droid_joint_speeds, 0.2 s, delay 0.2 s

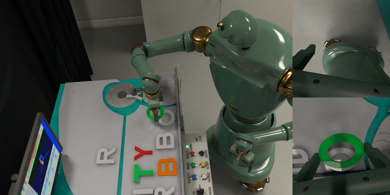R joints 92 49 -67 116 134 -132 -30, 491 -224 866, 1 -1 -100, -60 -80 0, 97. L joints -4 14 -30 118 39 -115 71, 282 146 537, 0 0 -100, 0 -100 0, 110. Torso joints 175. Camera 1076 525 2056, -39 -53 -75, -71 69 -12

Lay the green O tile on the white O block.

[0.01, -0.06, -0.06, 0.11, -0.07, 0.11, 0.26, 0.21, 0.00, 0.00, 0.00, 0.00, 0.00, 0.00, 0.00, 0.00, 0.000]
